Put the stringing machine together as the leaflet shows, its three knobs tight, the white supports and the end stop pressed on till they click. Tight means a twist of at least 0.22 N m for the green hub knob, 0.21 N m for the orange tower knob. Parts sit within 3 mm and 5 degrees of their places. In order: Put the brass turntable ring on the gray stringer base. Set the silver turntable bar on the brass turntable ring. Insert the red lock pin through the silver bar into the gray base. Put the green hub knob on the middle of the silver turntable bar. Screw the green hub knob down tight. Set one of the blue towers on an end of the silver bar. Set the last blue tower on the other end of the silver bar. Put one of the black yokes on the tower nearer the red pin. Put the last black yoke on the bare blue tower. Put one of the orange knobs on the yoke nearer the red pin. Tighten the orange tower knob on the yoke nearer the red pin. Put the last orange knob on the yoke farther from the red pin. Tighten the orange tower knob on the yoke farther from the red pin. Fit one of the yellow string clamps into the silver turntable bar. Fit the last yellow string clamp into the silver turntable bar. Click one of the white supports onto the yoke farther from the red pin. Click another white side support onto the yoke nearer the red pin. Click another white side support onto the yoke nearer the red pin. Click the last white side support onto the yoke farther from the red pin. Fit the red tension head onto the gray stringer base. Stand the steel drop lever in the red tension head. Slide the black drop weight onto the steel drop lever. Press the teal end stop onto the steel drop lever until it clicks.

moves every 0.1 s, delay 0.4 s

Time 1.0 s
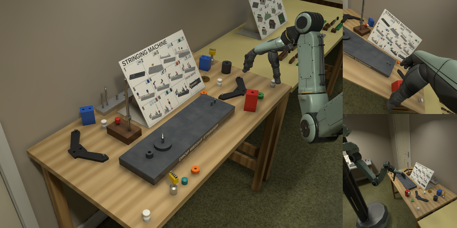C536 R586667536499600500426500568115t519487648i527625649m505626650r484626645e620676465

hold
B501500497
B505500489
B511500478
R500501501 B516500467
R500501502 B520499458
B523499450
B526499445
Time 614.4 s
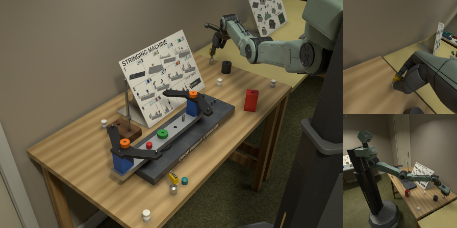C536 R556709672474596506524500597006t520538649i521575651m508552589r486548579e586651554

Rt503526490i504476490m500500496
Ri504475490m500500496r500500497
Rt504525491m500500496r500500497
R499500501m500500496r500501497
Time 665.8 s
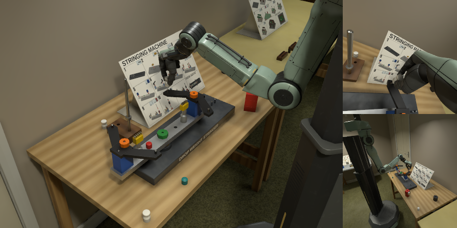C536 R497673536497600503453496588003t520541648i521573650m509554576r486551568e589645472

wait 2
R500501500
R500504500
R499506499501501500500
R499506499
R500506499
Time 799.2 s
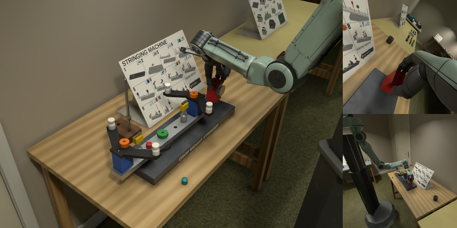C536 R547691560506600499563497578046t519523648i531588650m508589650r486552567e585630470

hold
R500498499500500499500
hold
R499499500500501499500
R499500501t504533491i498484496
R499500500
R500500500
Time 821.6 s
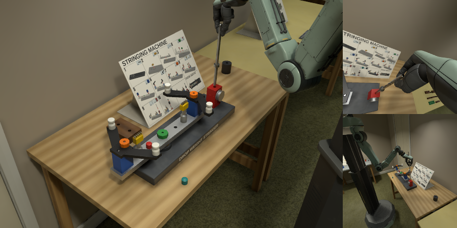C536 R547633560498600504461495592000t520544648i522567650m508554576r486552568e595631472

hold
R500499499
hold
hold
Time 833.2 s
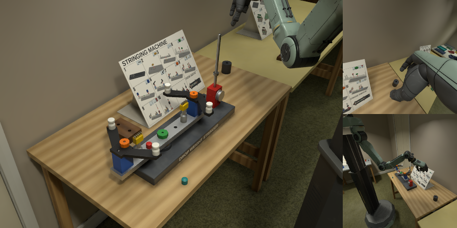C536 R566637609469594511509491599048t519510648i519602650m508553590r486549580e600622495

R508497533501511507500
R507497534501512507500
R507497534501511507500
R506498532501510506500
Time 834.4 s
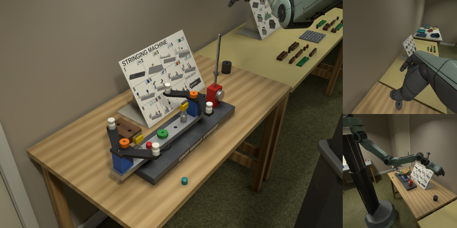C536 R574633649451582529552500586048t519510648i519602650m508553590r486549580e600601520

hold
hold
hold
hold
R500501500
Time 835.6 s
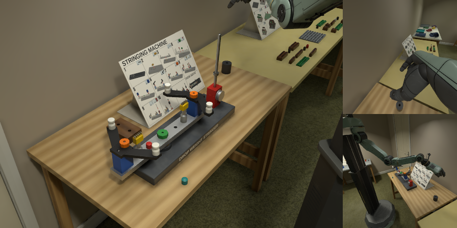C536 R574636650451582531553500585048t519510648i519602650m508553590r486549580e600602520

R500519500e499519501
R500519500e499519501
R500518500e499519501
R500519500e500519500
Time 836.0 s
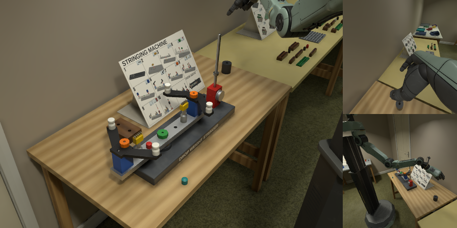C536 R574646650451582531553500585048t519510648i519602650m508553590r486549580e600611520

R500518500e500519500
R500519500e500519500
R500519500e500519500
R500519500e500519500
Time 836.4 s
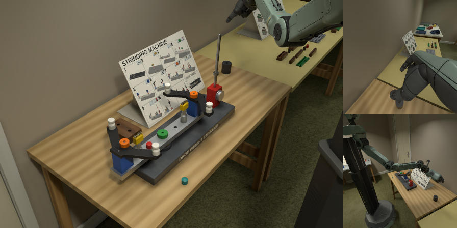C536 R574653650451582531553500585048t519510648i519602650m508553590r486549580e600618520

R500518500e500519500
R500518500e500519500
R500518500e500519500
R500519500e500519500
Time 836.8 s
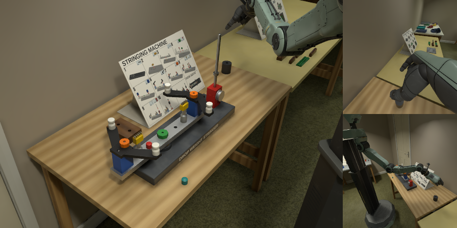C536 R574662650451581531553500585048t519510648i519602650m508553590r486549580e600626520

R500519499e500519500
R500518499e500518500
R500517500e499517501
R500517500e499518501
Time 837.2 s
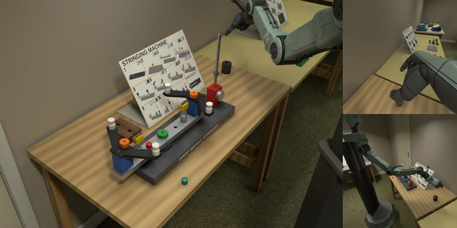C536 R574670650451581531553500585048t519510648i519602650m508553590r486549580e600634520

R500519500e500519501
R500519500e500519501
R500519500e500519501
R500518500e500519501
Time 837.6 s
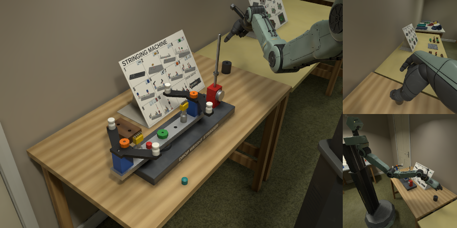C536 R574678650451582531553500585048t519510648i519602650m508553590r486549580e600643520

R500519500e500519500
R500518500e499519500
R500519500e500519500
R500519500e500519500
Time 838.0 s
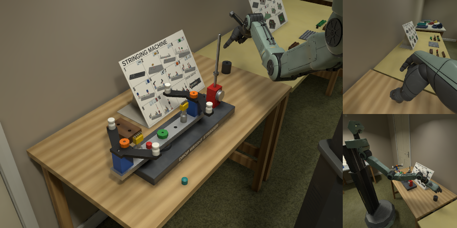C536 R574687650451582531553500585048t519510648i519602650m508553590r486549580e600651520

R500519500e500519500
R500519500e500519500
R500519499e500519500
R500516499e499518500
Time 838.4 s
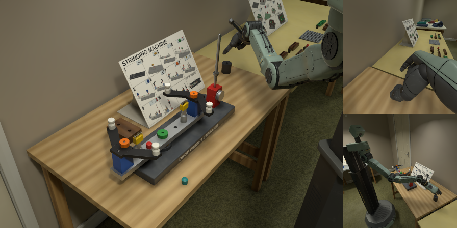C536 R574695650451582531553500585048t519510648i519602650m508553590r486549580e600659520

R500512500e499517501
R500508500e499513502
R500504500e499506501
Re500501501
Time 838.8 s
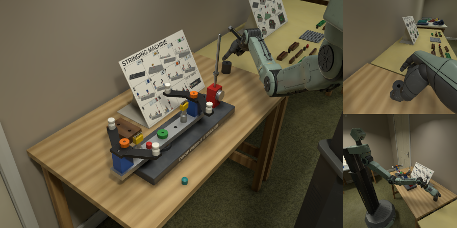C536 R574703650451582531553500585048t519510648i519602650m508553590r486549580e600668520

hold
hold
R500502500
R500503500
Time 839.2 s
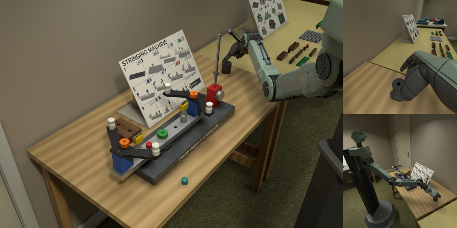C536 R574706650451581531553500585048t519510648i519602650m508553590r486549580e600673521

R500504499
R500506499
R500508500
R500510500
R500511499
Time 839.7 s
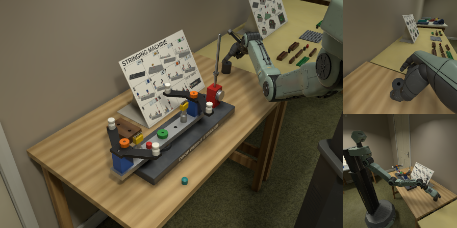C536 R574707650451582531553500585048t519510648i519602650m508553590r486549580e600673520

R500512499
R500512499
R500511499
R500511499
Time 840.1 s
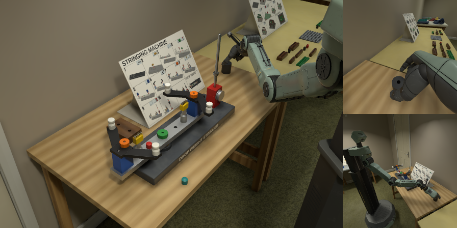C536 R574711650451582531553500585048t519510648i519602650m508553590r486549580e600674520

R500511500
R500509500
R500507500
R500504499
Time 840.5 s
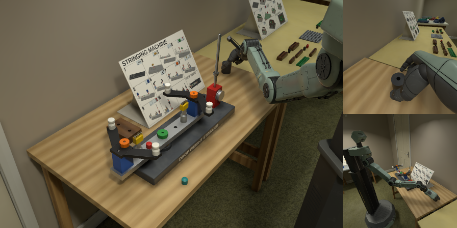C536 R574715650451581531553500585048t519510648i519602650m508553590r486549580e600675519

R500502499
hold
hold
hold
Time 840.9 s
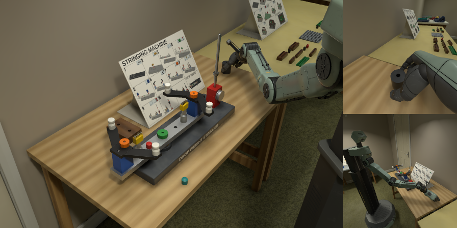C536 R574719650451582530553500585048t519510648i519602650m508553590r486549580e600675519

Rt500506500i500496500
Rt500507500i500494500
Rt500507500i500494500
Rt500505500i500495500
Rt500504500i500495500
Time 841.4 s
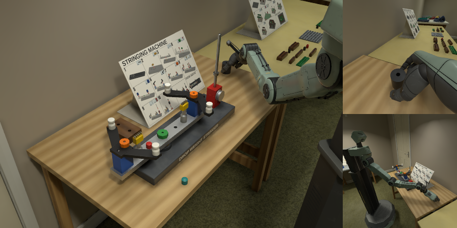C536 R574720649451581531553500585046t519512648i519601650m508553590r486549580e600675519

Rt500503500i500495500
Rt500503500i500495500
Rt500503500i500495500
Rt500503500i500501500
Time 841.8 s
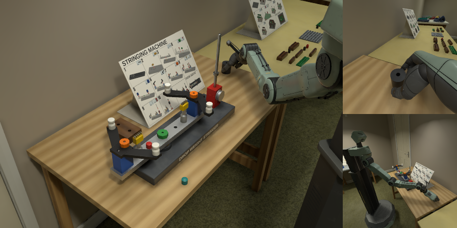C536 R574720649451581531553500585034t519519648i519593650m508553590r486549580e600675519

R500500500t500504500
hold
Rt500499500
Rt501511498i501487498m500500498r500500498
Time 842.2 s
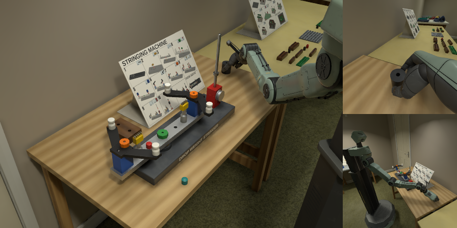C536 R574720650451581531553500585029t519523648i519591650m508553590r486549580e600675519

Rt502525494i503473494m500499496r500500496
Rt503536489i505465490
Rm500500496r500500497
Rt504536489i506465490m500500496r500500497
Rm500500496r500500497
Rm500500496r500501497
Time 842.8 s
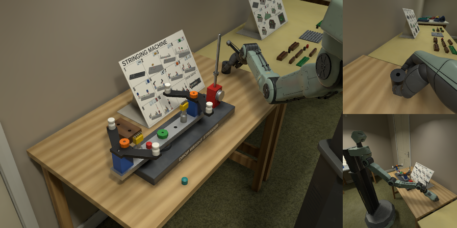C536 R574720650451582531553500585025t519526648i519589649m508552587r486549577e600675519

Ri505465489m500500496r500501497
hold
Rm500501497r500501497
hold
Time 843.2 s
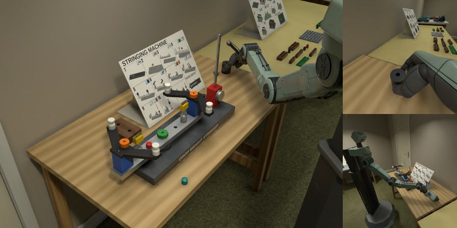C536 R574720649451582531553500585024t519527648i520588650m508552581r486549572e600675519

hold
R499497500m500501499r500501498
R499491500e499491501
R500483500500500500500e499482501
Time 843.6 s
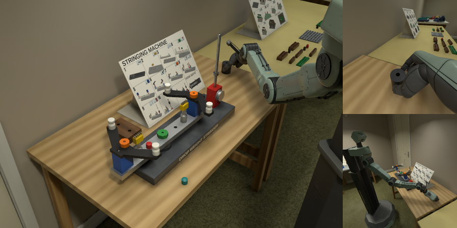C536 R574720649451582530553500585025t519527648i520588650m508553577r486550569e600675519

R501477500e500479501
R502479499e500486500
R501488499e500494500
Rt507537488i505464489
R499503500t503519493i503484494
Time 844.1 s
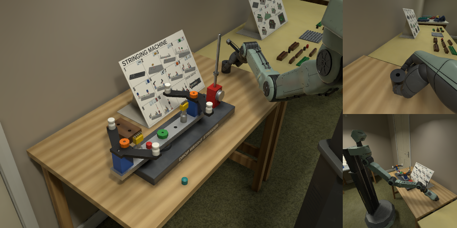C536 R574717650451582530553501585025t518527648i520588650m508554576r486551567e600671519

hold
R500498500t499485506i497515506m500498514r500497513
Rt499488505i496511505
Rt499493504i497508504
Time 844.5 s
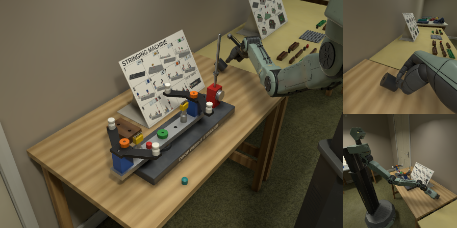C536 R574712650451582531553500585000t521550642i523564644m508554576r486551567e600667519

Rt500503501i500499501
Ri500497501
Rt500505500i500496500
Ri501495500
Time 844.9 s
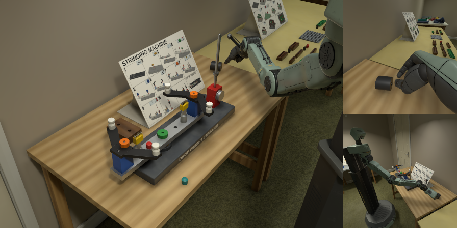C536 R574712650451582530553500585001t520542647i521573649m508552587r486548577e600667519

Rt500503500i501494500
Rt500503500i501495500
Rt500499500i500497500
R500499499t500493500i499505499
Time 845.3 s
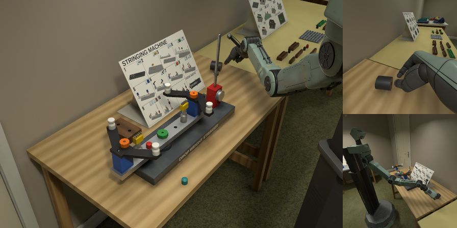C536 R574712650451582530553500585000t520545648i521571650m508552590r486548580e600667519

R499497499499500498500t500490500i499509499
R498494498498499496500t500489500i499512500
R497491497497498495500t500489500i499512500
R496489495496498493500t500489500i498511500
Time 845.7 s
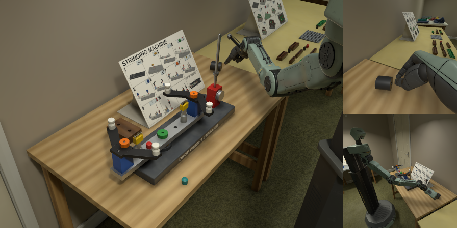C536 R574712650451582530553500585000t520548648i522566651m508552590r486548580e600667519

R495488493495497491500t500489500i499511500
R493490492494497489500t500489500i499511500
R491494491494497489500t500488500i500511500
R490495491495496489500t500488500i500511500
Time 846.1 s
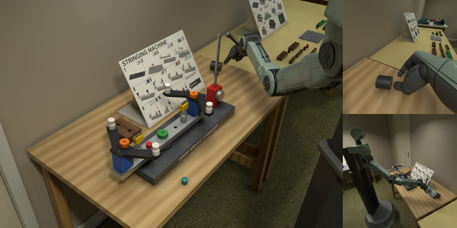C536 R573709648455585527551500586014t520533648i521580650m508552590r486548580e599666520

R490496491494496489500t500489500i500510500
R491496491494496488500t500489500i500510500
R491496491494496488500t500489500i500510500
R490496491494496489500t500492500i500508500
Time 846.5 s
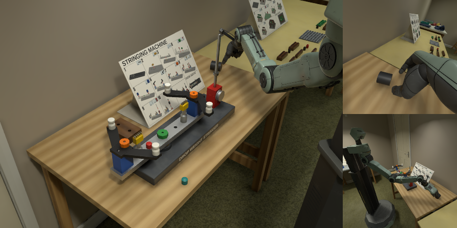C536 R571706645467592519548499588032t519521648i520592650m508552590r486548580e595664521

R490496491495497490500
R492497493496497491500
R494497494496497492500
R496499495497498494500
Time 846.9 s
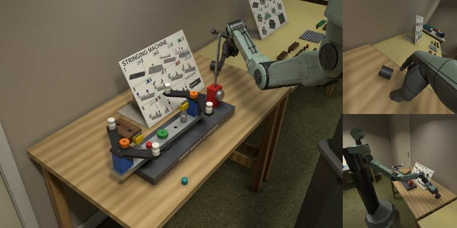C536 R568704640483598510543499590054t520506649i520606650m508552590r486548580e590660523

R497499498498499497500
R498499499
hold
R500501500500500499500
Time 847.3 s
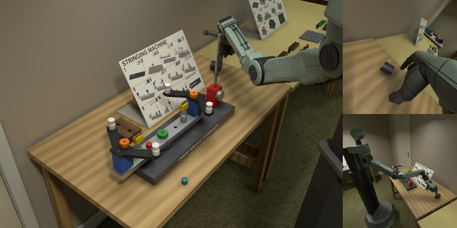C536 R564703637496600503538499592060t519502649i520610650m508552590r486548580e585657524

hold
R500500500500500500500
hold
B506500500
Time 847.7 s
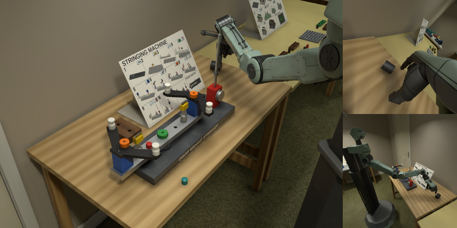C536 R564703636499600501537500593060t519502649i520610650m508552590r486548580e584656524

B518500500
B531500500
B539500500
B538500499
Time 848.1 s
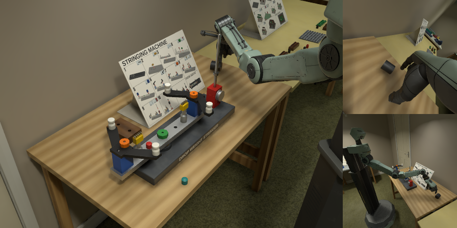C536 R564703636500600501537499593060t519502649i520610650m508552590r486548580e584656525

B530500499
B516500500
hold
R500497497
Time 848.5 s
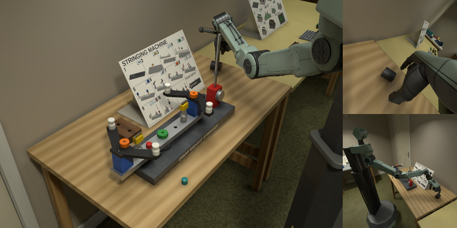C536 R561704650500600501537499593060t519502649i520610650m508552590r486548580e581656540

hold
hold
hold
Rt500499500i501502500m499500501
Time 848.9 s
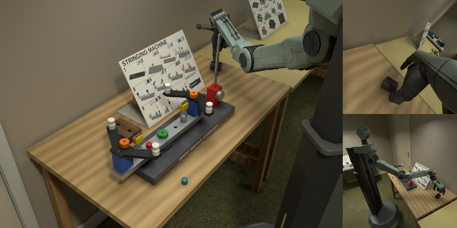C536 R560703656500600501537500593060t519502649i520610650m508552590r486548580e580655544

Rt500495501i503506501m499503518
Rt500490500i507507501m498521544
Rt500488499i507508500m499558554
Rt500491498i507508498m501560536
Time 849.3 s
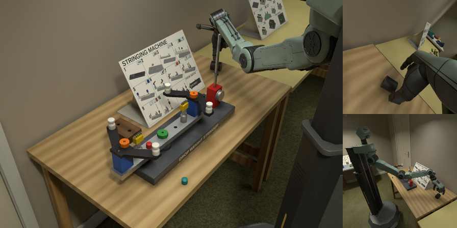C536 R560703656500600501537500593060t519502649i520610650m508552590r486548580e580656544

Rm502546513
Rm502523501
hold
hold
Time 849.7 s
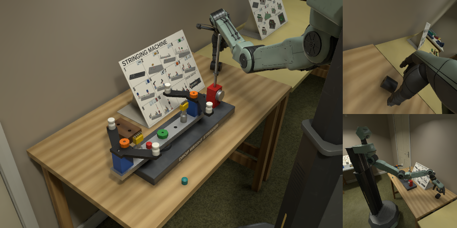C536 R560703656500600501537499593087t519491649i526619651m506576638r486548580e580655544

hold
hold
hold
hold
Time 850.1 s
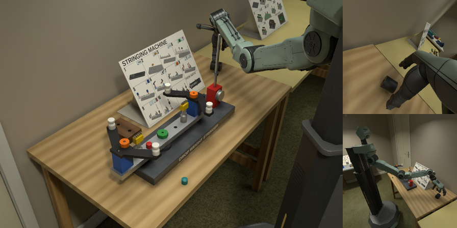C536 R560703656500600501537499593115t519487647i530620651m508626650r486548580e580656544

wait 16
R500501500t500507501i501502499m500498499
R500502500t500510501i501499499m500495499
R501505500t500512501i501496499m500492500
R501507500t500511500i500495498m500490500
R501509500t500511500m500490500
R500511500t500506500i500495499m500490500
R500514500t500507500i500493500m500490500
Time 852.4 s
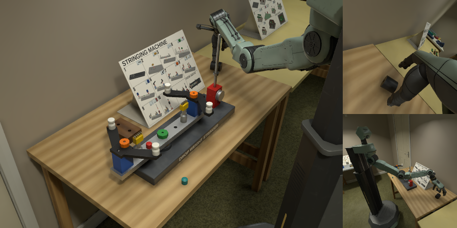C536 R560704656500600501537499593102t519497648i531616652m508620649r486548580e580656544

R500514500i500495500m500495500
R500514500i500495500m500495500
R500514500i500495500m500496500
R500514500t500506500i500497500r500500499
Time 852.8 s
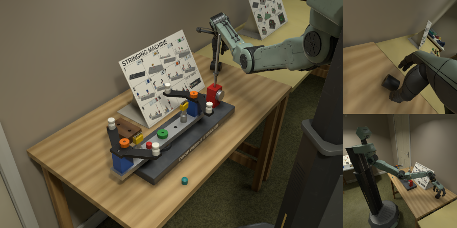C536 R560708656500600501537500593083t519507648i530609650m508609650r486548580e580656544

R501513500t500501500m500499500r501500500
R501513500t500499500i500499500m500499500r501500500
R501513500r500500501
R501510501r499500500
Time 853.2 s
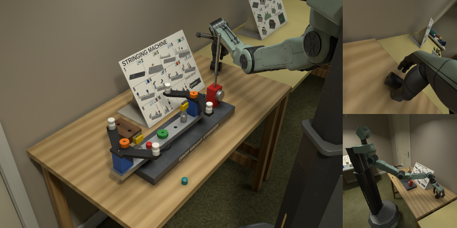C536 R560715656500600501537500593071t519511648i530602650m508602650r486548580e580656544

R501507501
R500505500
R500504499
hold
